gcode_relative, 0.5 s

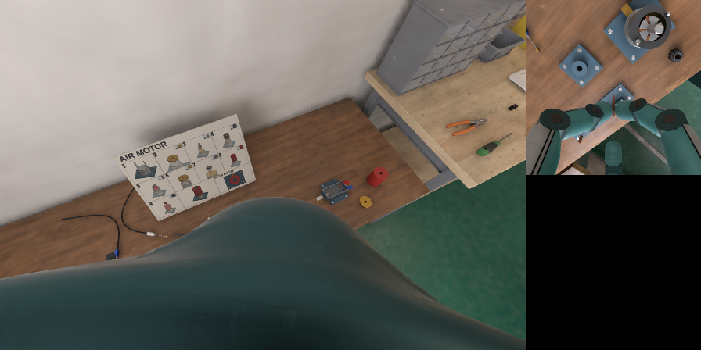R 4 407 161, -1 0 -100, -64 -77 0, 28, tips 0 -10 152, 9 5 152, -40 23 152. Base. Camera 92 9 868, 44 6 -90, 14 -99 0

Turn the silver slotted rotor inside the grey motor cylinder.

G91 G1 X52.3 Y-38.7 Z8.6 A-0.4 B-0.1 C-19.7 S27.9
